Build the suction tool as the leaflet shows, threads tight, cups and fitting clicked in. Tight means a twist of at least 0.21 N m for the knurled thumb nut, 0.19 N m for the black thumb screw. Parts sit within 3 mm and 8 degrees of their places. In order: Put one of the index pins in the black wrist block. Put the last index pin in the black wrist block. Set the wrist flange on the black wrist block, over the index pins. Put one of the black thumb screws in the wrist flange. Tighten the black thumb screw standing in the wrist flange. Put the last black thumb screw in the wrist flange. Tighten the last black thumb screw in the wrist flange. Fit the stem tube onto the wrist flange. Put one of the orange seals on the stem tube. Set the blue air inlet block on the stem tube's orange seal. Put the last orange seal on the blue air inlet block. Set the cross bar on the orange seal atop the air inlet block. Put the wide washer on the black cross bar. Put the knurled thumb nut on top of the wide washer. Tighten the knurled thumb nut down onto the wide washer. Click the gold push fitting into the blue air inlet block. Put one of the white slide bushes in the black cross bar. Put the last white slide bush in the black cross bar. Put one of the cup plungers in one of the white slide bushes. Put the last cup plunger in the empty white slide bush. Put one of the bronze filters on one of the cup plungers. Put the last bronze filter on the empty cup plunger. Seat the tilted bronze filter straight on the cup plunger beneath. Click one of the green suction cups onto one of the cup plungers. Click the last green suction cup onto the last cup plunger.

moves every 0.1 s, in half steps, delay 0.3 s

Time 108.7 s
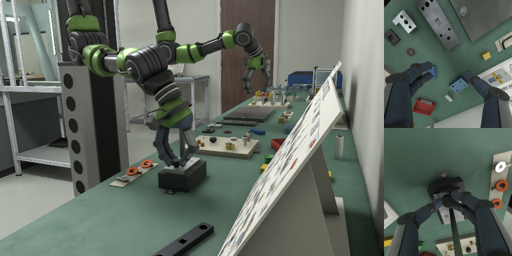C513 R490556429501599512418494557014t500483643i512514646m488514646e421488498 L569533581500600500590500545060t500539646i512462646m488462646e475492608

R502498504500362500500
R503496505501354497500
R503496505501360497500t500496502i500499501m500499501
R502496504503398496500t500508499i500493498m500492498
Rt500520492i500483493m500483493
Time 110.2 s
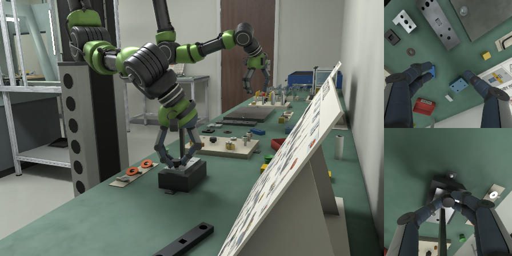C513 R490556429494599511400493507014t500483643i512514646m488513646e424486492 L569532581500600500590500545060t500539646i512462646m488462646e475492608

R500496500499480498500t500498500i500502500m500502500
R501496502500420500500t500498500i500503500m500502500
R501498502500380500500
R502500504499362498500t500499500
R503500505501356497500
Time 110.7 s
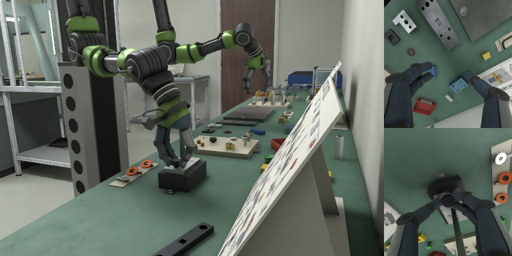C513 R490556429502599512421494561018t500480644i512516646m488515646e420489499 L569532581500600500590500544060t500539646i512462646m488462646e475492608

R503498505501360497500t500496502i500498501m500499501
R502496504503398496500t500504500i500495499m500495499
Rt500516494i500487495m500487495
R498496501502476499500t500503501i500501500m500500501
R500496500500500500500t500499501i500498500m500498500
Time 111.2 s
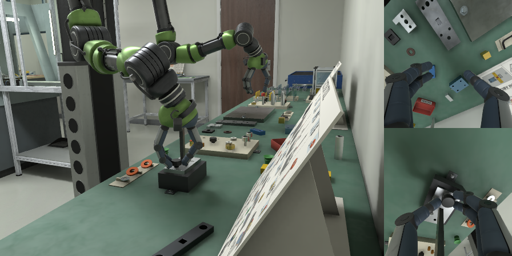C513 R489557429491599508403493478022t500478644i512518646m488516646e426484489 L569532581500600500590500544060t500539646i512462646m488462646e475492608

R499494498500542500500t500509497i500490497m500491497
R499496498500586500500t500520491i500482493m500483492
R498498496500620500500m500483492
R496496497499638498500i500485494m500484493
R496496497497644499500t500516493i500487495m500485494
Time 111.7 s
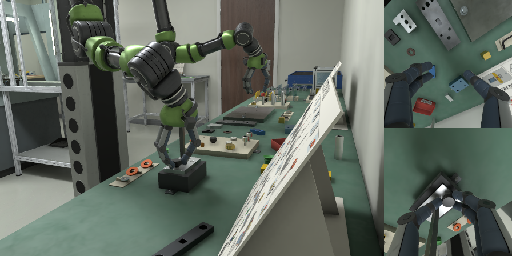C513 R489556429490599507409494459017t500481645i512516646m488515647e428482486 L569532581500600500590500544060t500539646i512462646m488462646e475492608

R496496497496640497500t500512496i500490497m500489496
R497496499496602497500t500504499i500497499m500496499
R497496499498552496500t500499500i500501500m500501500
R497496499499480498500t500498500i500502500m500502500
R498496501500420500500t500497500i500503500m500503500
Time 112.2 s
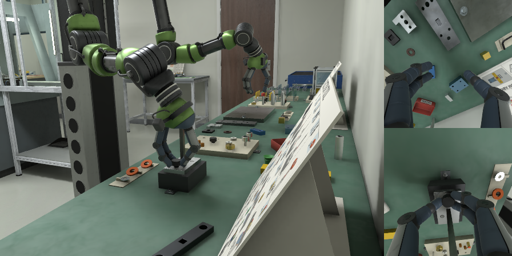C513 R489556429497599512407493536014t500482644i512514646m488513646e421488497 L569532581500600500590500545060t500539646i512462646m488462646e475492608

R501498502500380500500m500503499
R502500504500362500500
R504498503501356497500t500499499
R504496503501360497500t500498501i500498500m500498501
R504496503503396496500t500506499i500494498m500495499
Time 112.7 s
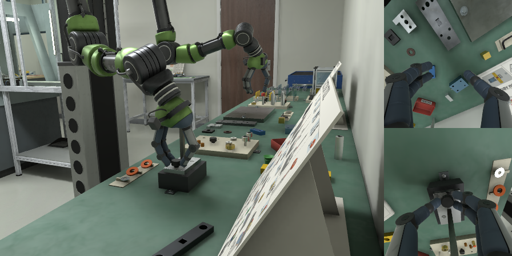C513 R489556429497599512407493535022t500478645i512517646m488517646e421488496 L569532581500600500590500544060t500539646i512462646m488462646e475492608

Rt500517494i500486495m500487495
R501498502502476499500t500501501i500500501m500499501
R498496501500502500500t500501500i500498500m500497500
R498496501500542500500t500512496i500489496m500489496
R498498501500586500500t500524489i500480491m500480491
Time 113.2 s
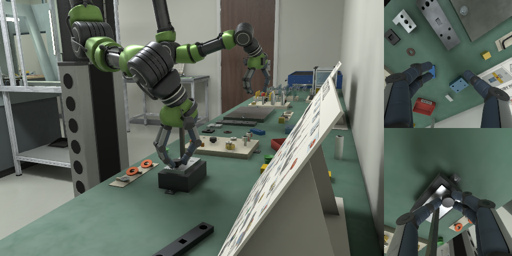C513 R489556429490599507409494459018t500480644i512515646m488515646e428482485 L569532581500600500590500544060t500539646i512462646m488462646e475492608

R497500499500620500500t500522489i500482491
R497498499500638500500t500521491i500483493
R496498500499644498500t500519492i500484494m500483493
R496498500496640497500t500514494i500488495m500488495
R497498499496602497500t500505499i500496499m500496499
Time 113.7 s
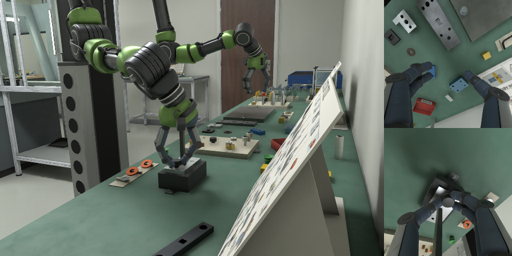C513 R489556429492599509402494479014t500482644i512513645m488514646e426484489 L569532581500600500590500544060t500539646i512462646m488462646e475492608

R498498501496552497500t500499500i500501500m500501500
R500500500499480498500t500498500i500502500m500502500
R500500500500422500500t500497500i500503500m500503500
R500500500500380500500
R501498502500362500500
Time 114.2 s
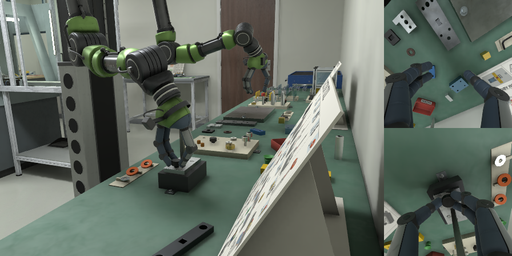C513 R489556429502599512422494562016t500481644i512514646m488515646e420489499 L569532581500600500590500544060t500539646i512462646m488462646e475492608

R504496503501354497500t500500499
R503494505501360497500
R503494505503396496500
R502496504
Rt500500501i500503500m500504500
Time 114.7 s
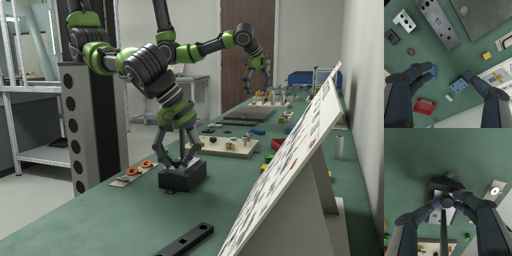C513 R489557429492599510400493497022t500478644i512517646m488517646e424485491 L569532581500600500590500544060t500539646i512462646m488462646e475492608

Rt500502501i500503500
R498498501500498500500m500503500
Rt500500501i500503500m500502500
Rt500501501i500497500m500496500
R499496503t500502501
